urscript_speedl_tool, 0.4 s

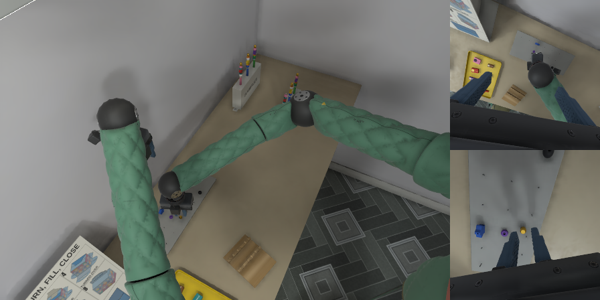R -194 1073 513, 0 100 0, 100 0 -6, 23. L -247 702 465, 0 100 0, 33 0 94, 110. Base. Camera 1123, -2 80 60, 100 2 0

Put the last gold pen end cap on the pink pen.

speedl(in_tool([-0.007, -0.006, 0.010, 0.00, 0.00, 0.00]), a=5) # right
rq_move(202) # right
speedl(in_tool([-0.001, 0.001, 0.000, 0.00, 0.00, 0.00]), a=5) # left
rq_move(0) # left
set_base([0.000, 0.000, 0.000])
